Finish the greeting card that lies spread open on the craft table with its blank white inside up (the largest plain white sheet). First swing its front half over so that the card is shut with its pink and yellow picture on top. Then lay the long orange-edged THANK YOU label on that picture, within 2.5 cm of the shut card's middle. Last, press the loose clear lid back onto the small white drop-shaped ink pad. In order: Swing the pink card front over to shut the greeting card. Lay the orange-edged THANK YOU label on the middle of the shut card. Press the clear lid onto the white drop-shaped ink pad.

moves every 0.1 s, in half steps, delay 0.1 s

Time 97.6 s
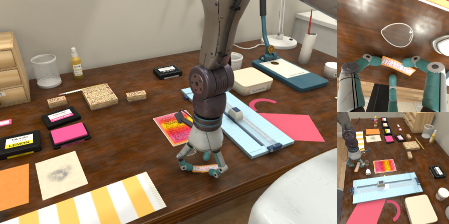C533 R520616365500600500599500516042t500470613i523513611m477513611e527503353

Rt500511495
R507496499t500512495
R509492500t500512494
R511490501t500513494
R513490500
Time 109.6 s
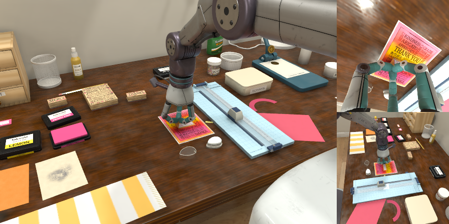C533 R508613406497600506591500542000t500492611i505503609m495503609e531525359

R492500493
R482500488
R473500483
R474498481
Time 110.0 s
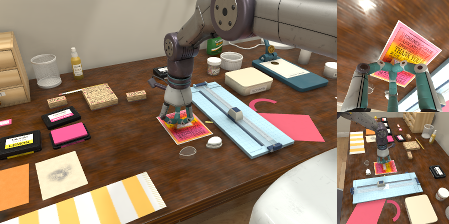C533 R506613405497600506591500542000t500492611i505503609m495503609e530525358

R479498484
R485498490
hold
hold
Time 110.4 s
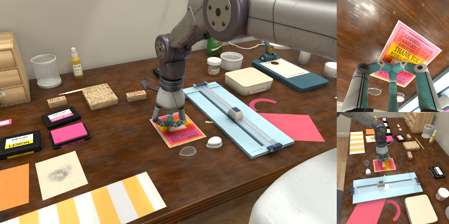C533 R501613402497600506591500542000t500492611i505503609m495503609e527525357

hold
Rt500510492i489494490m511494490
Rt500504498i496498497m504498497
Rt500499500i501500500m499500500
Rt500497500i503502500m497502500
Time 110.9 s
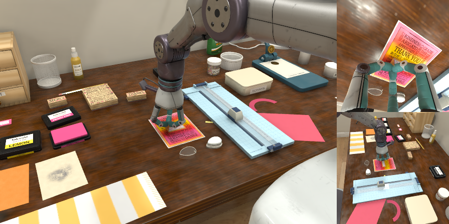C533 R501613402497600506591501542000t500492611i505503609m495503609e527525357

Rt500495500i504502500m496503500
hold
Rt500497500
Rt500498500i501501500
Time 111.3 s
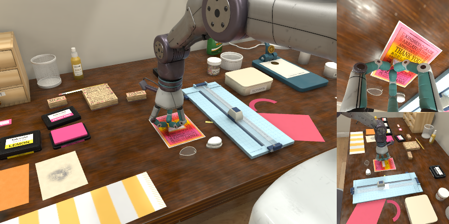C533 R501613402497600506591500542008t500487611i508505609m491505609e527525357

Rt500496500i503502501m497502501
R499500497i504502501m496502501
R497500496t500494500i506503501m494503501
R497502496i505503501
